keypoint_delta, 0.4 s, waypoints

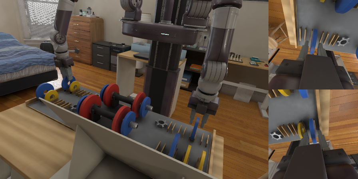R -352 359 858, 7 99 13, -88 0 47, 32. L 281 359 515, 8 98 16, -88 0 48, 32. Base. Camera 455, 4 43 90, 100 -9 0

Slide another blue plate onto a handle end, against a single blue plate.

R501504501499500499499500499 L501505501500500499500499499 B500500500
